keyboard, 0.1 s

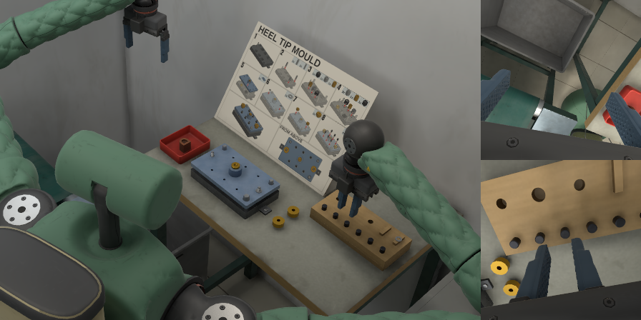R 323 1190 1194, -1 100 0, 69 0 -72, 25. L -193 1100 1682, 0 100 1, 84 0 -54, 110. Camera 1283, 4 66 75, 100 -6 0

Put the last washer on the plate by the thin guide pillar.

R> d18 s6
